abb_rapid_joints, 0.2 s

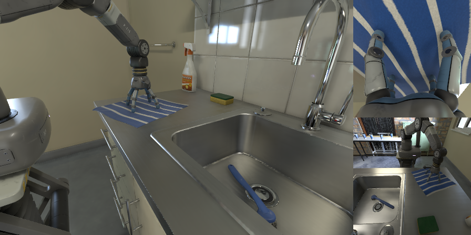R joints -29 60 68 0 52 -101, 448 237 921, 0 0 -100, -64 77 0, 126, tips 0 -73 123, 73 0 123, 0 73 123, -73 0 123. Torso joints 312. Camera 198 -447 1150, 49 79 -38, 85 -53 0
MoveAbsJ [-28.8,59.8,68.2,0.2,52.0,-101.4], vmax, fine, tool0;
g_MoveTo 126.1;
Set_thumb [0.0,-73.3,123.2];
Set_index [72.8,0.0,122.9];
Set_middle [0.0,72.7,123.1];
Set_ring [-72.7,0.0,122.9];
Set_torso [311.5];

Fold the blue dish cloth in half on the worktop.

MoveAbsJ [-28.8,60.0,67.9,0.3,52.1,-101.5], vmax, fine, tool0;
Set_thumb [0.0,-70.6,124.3];
Set_index [71.8,0.0,123.2];
Set_middle [0.0,73.0,123.5];
Set_ring [-72.7,0.0,123.4];
